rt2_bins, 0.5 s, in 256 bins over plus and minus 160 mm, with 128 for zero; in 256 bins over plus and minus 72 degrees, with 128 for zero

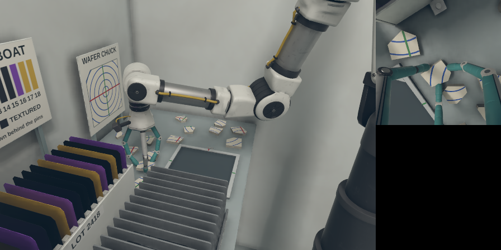R 427 -416 817, -1 -1 -100, 2 -100 1, 42, tips 0 -27 199, 23 13 199, -24 15 199. Base. Camera 458 304 1337, -21 -86 -47, -97 23 1

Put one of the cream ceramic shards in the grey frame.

0 51 132 146 129 127 181 216 128 128 128 128 128 128 128 128 128 128 128 128
